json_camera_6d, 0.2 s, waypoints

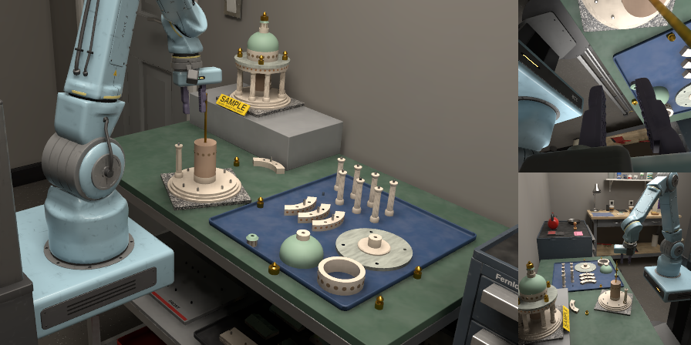R -160 -146 1483, 2 96 29, 90 -14 42, 27. Camera 729, 5 -91 -42
{"arm": {"position": [-0.160, -0.146, 1.483], "rotation": [-0.442, -0.257, 0.859, 0.897, -0.143, 0.419], "gripper": 0.027}}

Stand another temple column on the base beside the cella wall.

{"arm": {"position": [-0.115, -0.118, 1.460], "rotation": [-0.442, -0.229, 0.867, 0.897, -0.142, 0.419], "gripper": 0.027}}
